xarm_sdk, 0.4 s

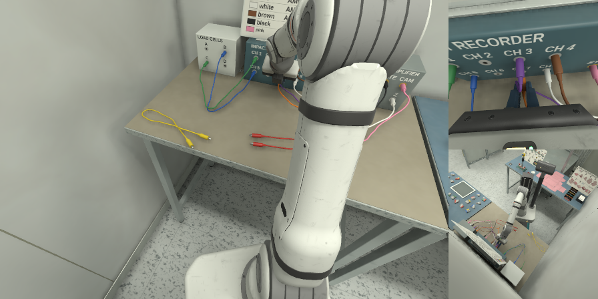R 655 -187 53, 52 -33 -79, -53 -85 0, 11. Base. Head -10 49. Camera 0 136 475, 64 -11 -76, -17 -98 0
arm.set_servo_cartesian([654.5, -187.4, 52.6, -179.9, -37.9, -32.2])
arm.set_gripper_position(84)
base.move(0.0, 0.0, 0.0)
head.move(-10.0, 49.2)

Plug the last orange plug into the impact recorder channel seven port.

arm.set_servo_cartesian([667.5, -195.5, 51.2, -179.9, -38.0, -32.2])
arm.set_gripper_position(0)
base.move(-0.2, 0.0, 0.0)
